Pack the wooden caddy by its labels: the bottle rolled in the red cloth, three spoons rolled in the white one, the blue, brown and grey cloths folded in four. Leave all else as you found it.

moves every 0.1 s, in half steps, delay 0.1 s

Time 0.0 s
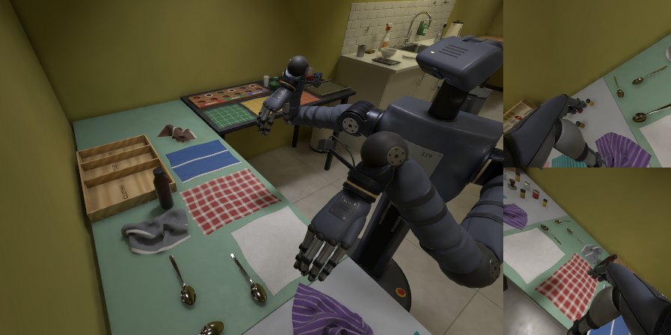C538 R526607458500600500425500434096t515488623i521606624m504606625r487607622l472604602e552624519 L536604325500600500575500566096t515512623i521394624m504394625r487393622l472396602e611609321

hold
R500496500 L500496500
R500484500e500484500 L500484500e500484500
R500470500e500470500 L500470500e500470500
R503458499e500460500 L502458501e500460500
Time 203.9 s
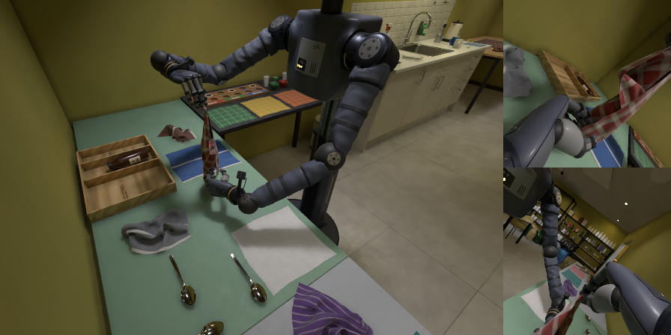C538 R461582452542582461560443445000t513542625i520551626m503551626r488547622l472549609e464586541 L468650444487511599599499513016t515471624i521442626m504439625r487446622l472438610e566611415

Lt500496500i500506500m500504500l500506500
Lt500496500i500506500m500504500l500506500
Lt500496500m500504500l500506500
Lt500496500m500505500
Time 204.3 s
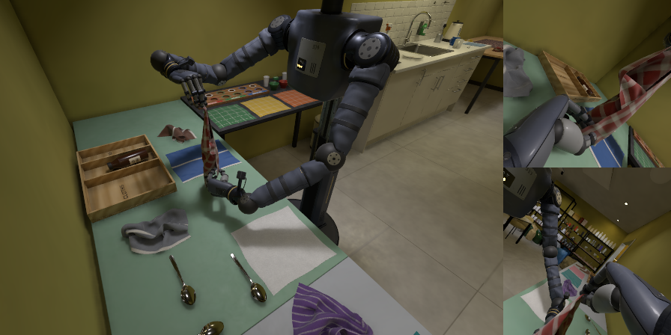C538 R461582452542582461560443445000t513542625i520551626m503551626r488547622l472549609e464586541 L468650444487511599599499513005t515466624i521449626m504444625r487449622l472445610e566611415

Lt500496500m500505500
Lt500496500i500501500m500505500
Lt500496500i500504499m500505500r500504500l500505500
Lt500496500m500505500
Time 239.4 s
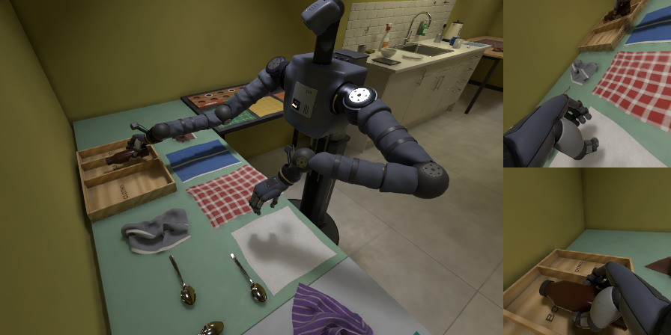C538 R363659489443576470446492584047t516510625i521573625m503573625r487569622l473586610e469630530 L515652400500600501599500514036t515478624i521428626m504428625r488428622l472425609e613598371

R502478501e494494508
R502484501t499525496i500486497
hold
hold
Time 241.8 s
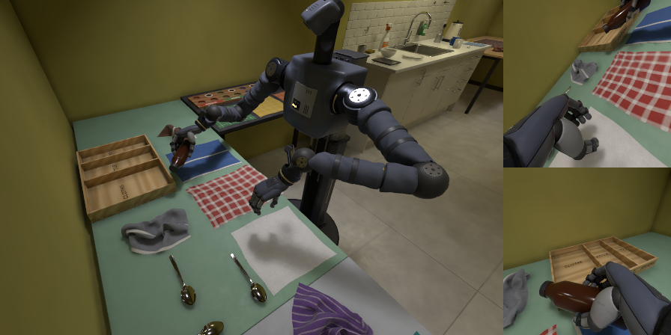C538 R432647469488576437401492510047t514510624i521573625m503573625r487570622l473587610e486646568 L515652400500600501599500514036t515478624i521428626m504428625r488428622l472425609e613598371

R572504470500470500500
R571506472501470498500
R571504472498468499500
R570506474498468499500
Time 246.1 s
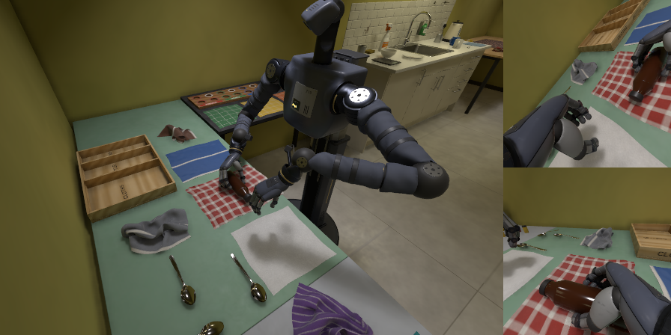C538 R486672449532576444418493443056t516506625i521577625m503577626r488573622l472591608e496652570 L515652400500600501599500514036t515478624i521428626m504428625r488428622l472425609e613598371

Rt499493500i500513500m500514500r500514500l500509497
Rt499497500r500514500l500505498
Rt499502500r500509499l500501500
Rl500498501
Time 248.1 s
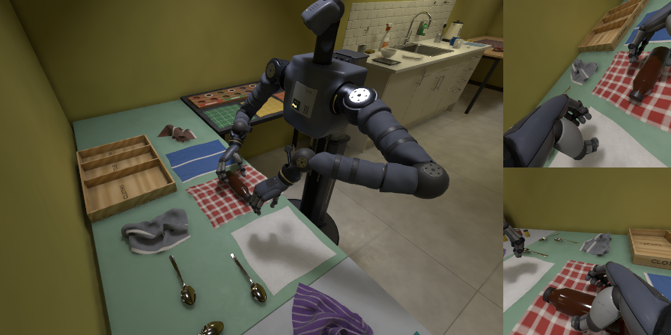C538 R485661451532576444418493443070t515504625i521589626m504590626r488590621l472591608e493649570 L515652400500600501599500514036t515478624i521428626m504428625r488428622l472425609e613598371

R499480502
R499486502
R499492502
hold
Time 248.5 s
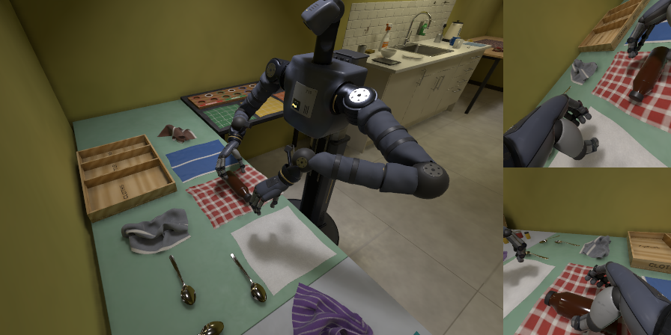C538 R485658451532576444418493443070t515504625i521589626m504590626r488590621l472591608e492649570 L515652400500600501599500514036t515478624i521428626m504428625r488428622l472425609e613598371

hold
hold
R500496500 L500496500
R500484500e497480501 L500482500e500482500
R500466500e497462501 L500466500e500464500
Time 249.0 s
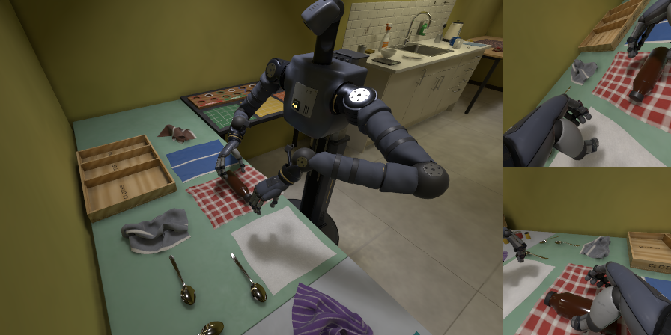C538 R485656451532576444418493443070t515504625i521589626m504590626r488590621l472591608e491647570 L515650400500600501599500513036t515478624i521428626m504428625r488428622l472425609e613596371

R502454501e497456501 L500454500e500456500
R502450501e496458498 L502448501e500456500
R500454500e498460499 L500452500e500458500
R500460500e500460500 L500460500e500460500
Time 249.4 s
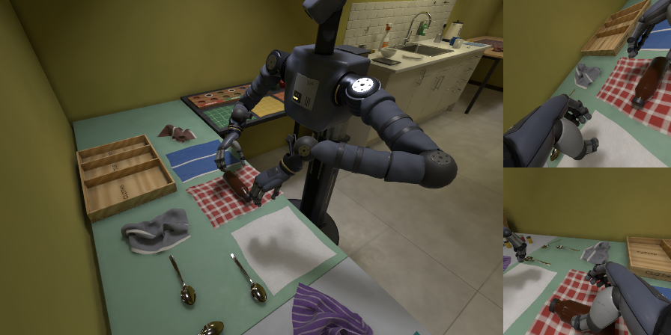C538 R485646451532576444418493443070t515504625i521589626m504590626r488590621l472591608e491637569 L515639400500600501599500514036t515478624i521428626m504428625r488428622l472425609e613586371

R500466500e502460501 L500466500e500462500
R500476500e504464505 L500476500e500468500
Re505482503
hold
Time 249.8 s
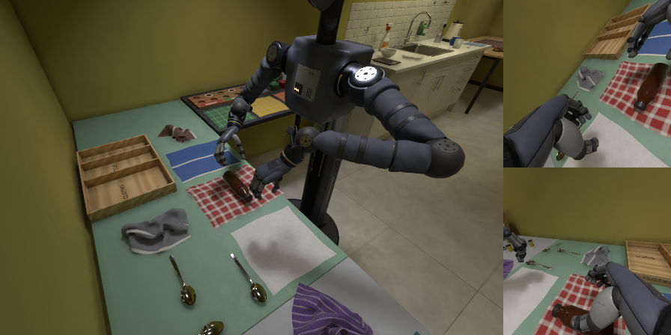C538 R485641451532576444418493443070t515504625i521589626m504590626r488590621l472591608e491630570 L515634400500600501599500514036t515478624i521428626m504428625r488428622l472425609e613580371

hold
hold
hold
R503500508501500507500t500505500i500494500m500493500r500494500l500493501 L503502511498498504500t500507500i500494500m500494500r500493500l500494500
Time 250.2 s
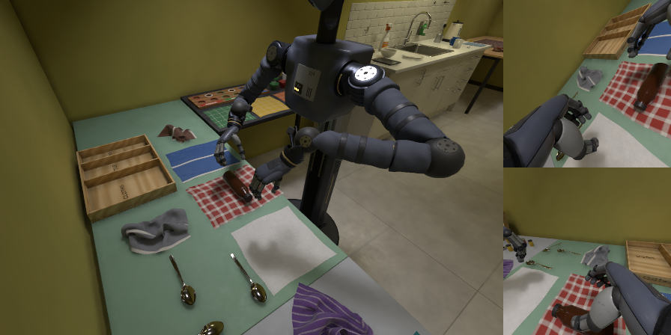C538 R485641451532576444418493443070t515504625i521589626m504590626r488590621l472591608e491631570 L515634400500600501599500513036t515478624i521428626m504428625r488428622l472425609e613580371

R504502518502502514500t499500500i499500500m500500499l500495501 L504508522495498509500i500493500m500493500
R506504528504504522500t500506500i499497500m500498499r500495500l500496500 L507514535491496513500t500506500l500495500
R509508534506504528500t500502500i500498500m500496500r500497500l500498500 L509516543488494519500l500498500
R511510535504504531500t500503500m500495500r500495500l500496500 L512518547489494521500
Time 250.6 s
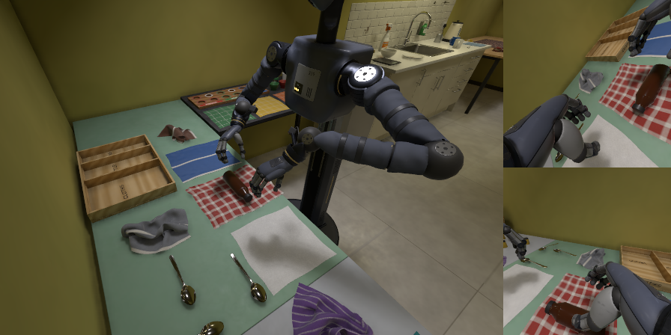C538 R486642458515582446419479445061t515509625i521585626m504584625r488583621l472585609e495631575 L516637407488599493598513517049t515485624i521421626m504421625r488421622l472418609e614583372

R513514536504504531500t500503500i500496500m500495500 L512522547489494521500
R514516534505504530500t500503500i500496500m500496500 L512524547487494520500
R515518532505506530500t500504500i500496500 L513524545487494520500
R516518533504506531500t500504500 L513526545487494520500
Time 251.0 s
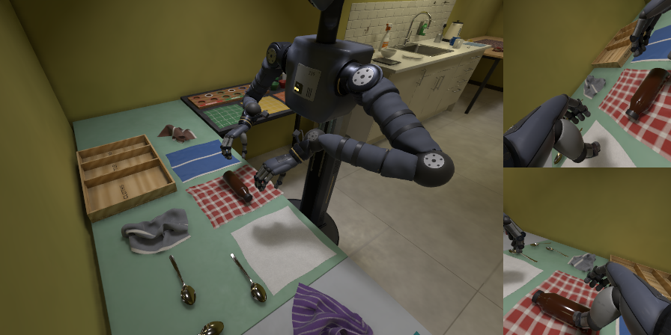C538 R488646466493585448424462447053t515512625i521580626m504580625r488580621l472582609e505632582 L518643417473595484594530519050t515485625i521421626m504421625r488421622l472418609e614593375

R519520533506504532500t500508499i500496499m500498499 L516528547488494519500
R519522533507504531500t500501500i500499500m499500500e545498530 L518528548490494520500
R519522533505504530500e545496530 L517530545489494521500
R521526533504504527500e550494530 L517532545489496521500e502556535
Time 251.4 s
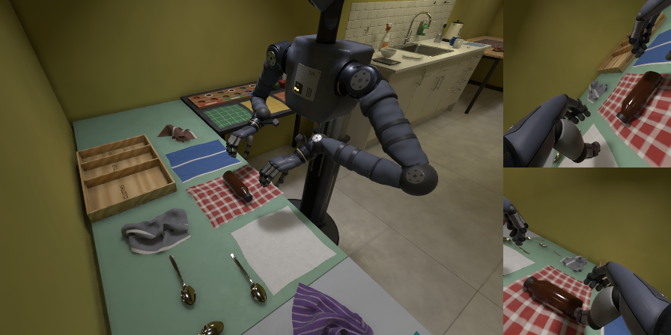C538 R491650472475584452432449447049t515515625i521579626m504579625r488580621l472582609e515632589 L521648426462589476588543521050t515485625i521421626m504421625r488421622l472418609e615607382

R522528532504504527500t500499500e550492529 L519534546491496522500e504552536
R525532531504506527500m501500500e551492524 L522538545492494520500
R526534532504506527500 L523540546490496520500
R526536532504504527500 L524542549489496521500
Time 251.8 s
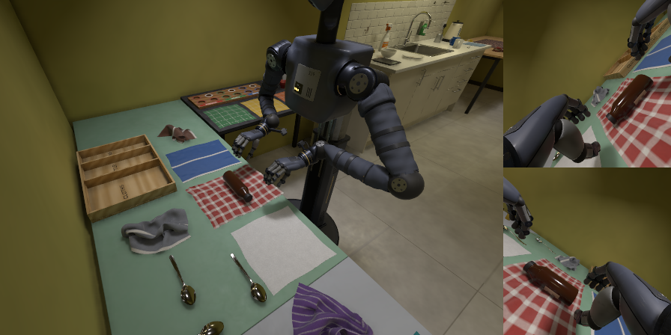C538 R496657480456578456441438448050t515514625i521579626m504579625r488580621l472582609e526630595 L525656436449580468579558520050t515485625i521421626m504421625r488421622l472418609e616618391

R526538532504504527500 L525542547492496520500
R525536529505504525500 L523540542493496519500
R524532524504502522500 L520536535492496516500
R517526516502502517500 L515528528494498511500
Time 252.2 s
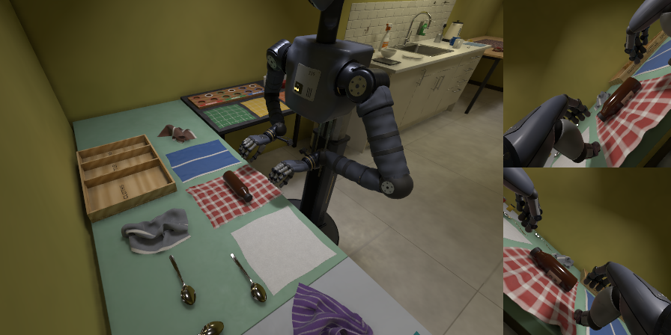C538 R501664486441570459453429447050t515514625i521579626m504579625r488580621l472582609e533629597 L530664445439570461569570518050t515485625i521421626m504421625r488421622l472418609e618627401

R512518511502502510500 L510518519496498507500
R506508505 L506510510
hold
L500500500
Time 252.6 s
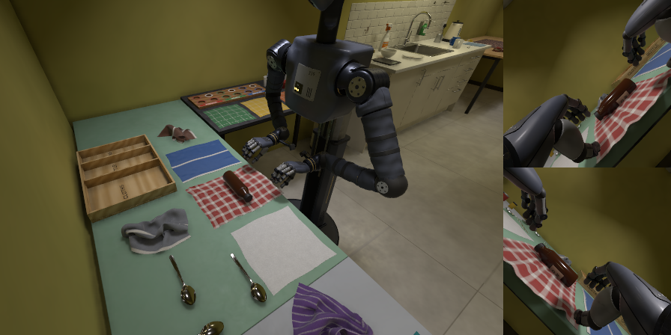C538 R503667488438567460456428447050t515514625i521579626m504579625r488580621l472582609e534629597 L532667448438567460566573518050t515485625i521421626m504421625r488421622l472418609e618630404

hold
Lt499509500i500506500m500505500r500506500l500505500
Lt498511500i501503501m499504501r498503501l499507501
Lt498510500i502503501r498503501l499507501
Lt499508500i501503501m500504501r498504501l500506500
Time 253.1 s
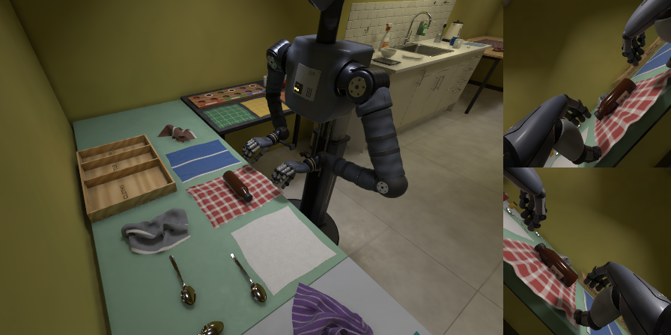C538 R503666488438567460456428447050t515514625i521579626m504579625r488580621l472582609e534629597 L532667448438567460567573518056t514495625i522424626m503425626r486424623l472425610e618630404

Lt499506500r499503501
Lt499505500i500503501m500504501r500504501
Li500503501m500504501r501504500l500502500
Li500503501r501505500
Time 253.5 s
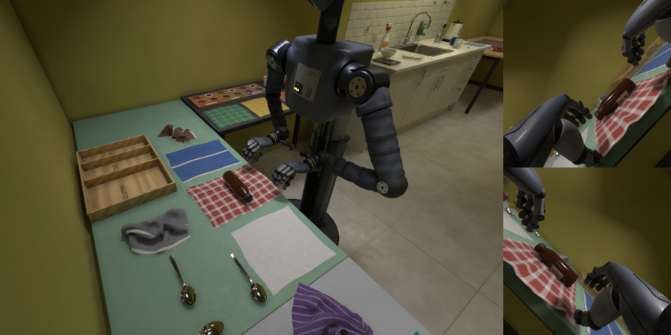C538 R503666488438567460456428447050t515514625i521579626m504579625r488580621l472582609e534629597 L532667448438567460567573518058t512502625i522428628m503429627r486429624l472429609e618630404

Li499505500m500504501r501506499
Li499506499m500505500r500505499
Li499507499m500505500r500505499
Li500506499m500506499r500505500
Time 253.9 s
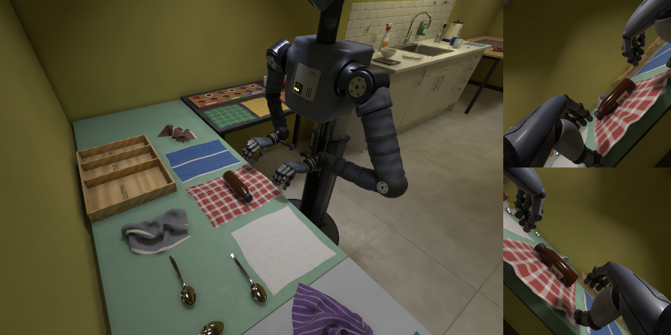C538 R503666488438567460456428447050t515514625i521579626m504579625r488580621l472582609e534629597 L532667448438567460567572518052t512502625i521436627m503436628r486437623l472430610e618630404

Li500506499m500506499r501505500
Rt499491500i500493500m500493500r500494500l500495500 Li500506499m501506499r501505499
Rt498486500i501496501m499495502r497496502l499491501 Li499506499m501506498r501505499
Ri502496501m499495502r497496502l500492501
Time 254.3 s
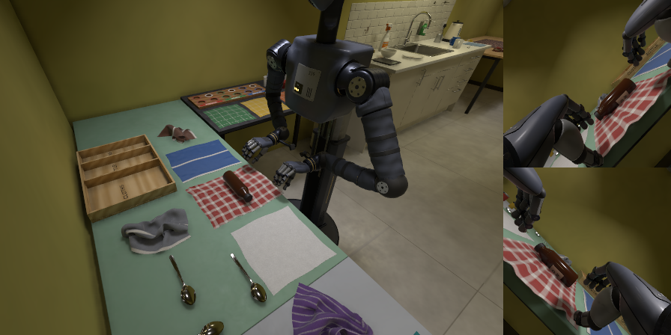C538 R503666488438567460456428447055t513504625i522575626m504574627r486576622l472575610e534629597 L532667448438567460567572518044t512502625i521443626m504443626r487443622l472430610e618630404

Rt499491499i501496500m499495501r499496501l500494500 Lm500502499
Ri500496500m500495501r500495501
Ri500496501m500495501r501495500
Ri500496500m500494500r501494500l500499499
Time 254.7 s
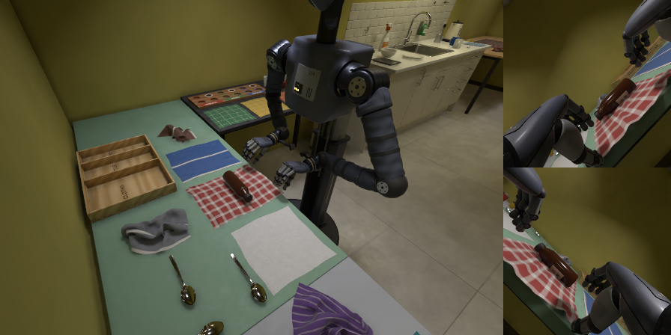C538 R503666488438567460456428447057t513498624i522571627m503569628r486571623l472571610e534629597 L532667448438567460567572518043t512502625i521445626m504444625r488444622l472430610e618630404

Ri500496500m500493499r501493500
Ri499495500m500493498r501494500
Ri499496500m500493498r501493499
Ri499495500m501493499r501493498
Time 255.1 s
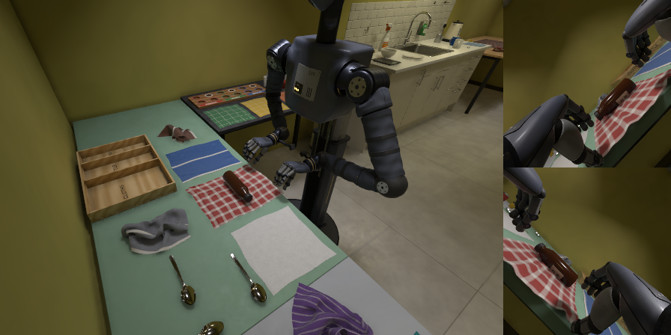C538 R503666488438567460456428447049t513498624i521565627m503560626r487561623l472570609e534629597 L532667448438567460567572518043t512502625i521445626m504444625r488444622l472430610e618630404

Ri500494499r501493498
Ri500494499r500496499
R500502500i500494499
R500506500 L500506500
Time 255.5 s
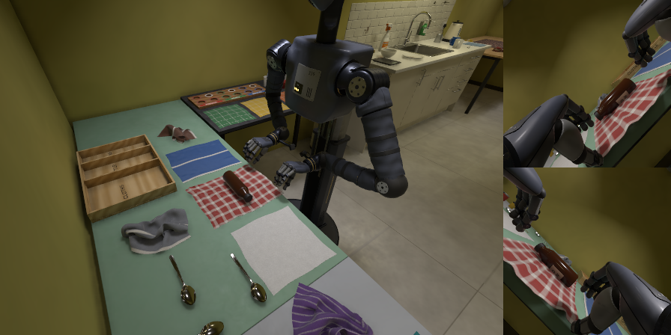C538 R503667488438567460456428447044t513498624i521558626m504556626r487556621l472570609e534629597 L532667448438567460567572518043t512502625i521445626m504444625r488444622l472430610e618630404

R500512500 L500512500
R502520501 L500520500
R504526500i500499500 L498524499e490504502
R504530500 L498526499
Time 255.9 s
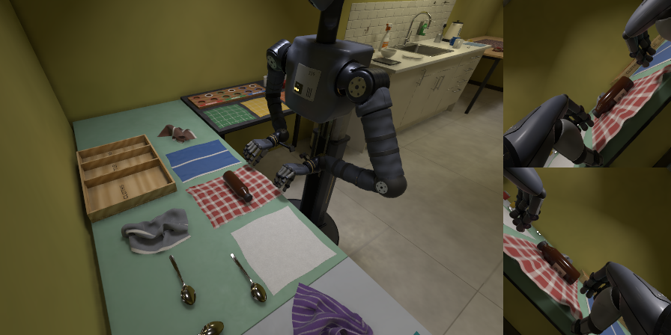C538 R503671488438567460456428447043t513498624i521556626m504556626r487556621l472570609e534630596 L531671448438567460567573518043t512502625i521445626m504444625r488444622l472430610e617630405

R503528499 L500526500
R503524499 L500524500
R502522501 L500522500
R502518501 L500516500
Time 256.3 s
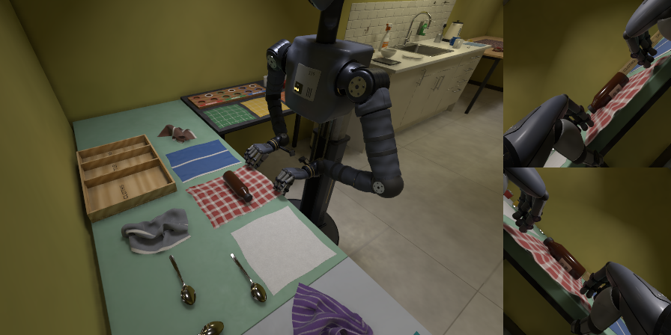C538 R504677488438567460456428447043t513498624i521555626m504556626r487556621l472570609e534631594 L531676448438567460566573518043t512502625i521445626m504444625r488444622l472430610e616632406

R500512500 L500510500
L500506500
hold
hold
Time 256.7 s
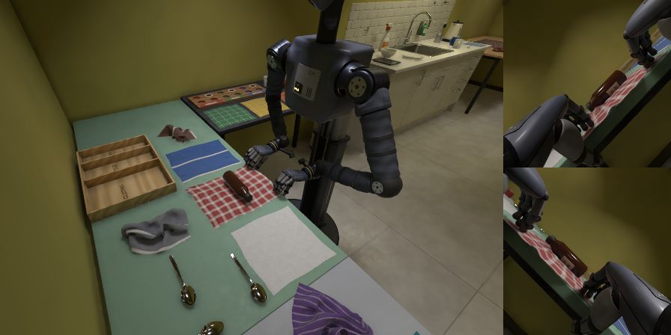C538 R504678488438567460456428447043t513498624i521556626m504556626r487556621l472570609e534632594 L531678448438567460567573518043t512502625i521445626m504444625r488444622l472430610e616632407

hold
R500502500
L501502498
hold
R500502500 L500500500
hold
L500502500
R500502500
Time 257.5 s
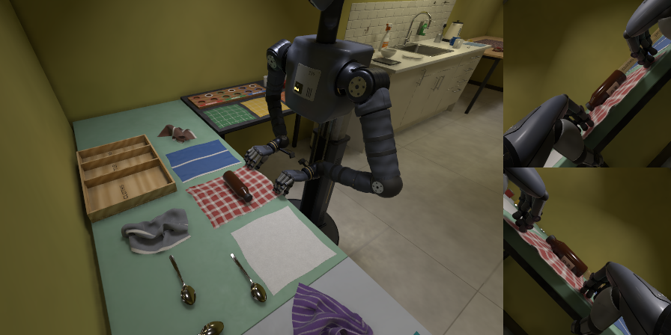C538 R504678488438567460456428447043t513498624i521556626m504556626r487556621l472570609e534632594 L531678448438567460567573518043t512502625i521444626m504444625r488444622l472430610e616632407

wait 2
R502502501
R504502502 L502502501
R509502505 L504502505
R512502506 L508502506
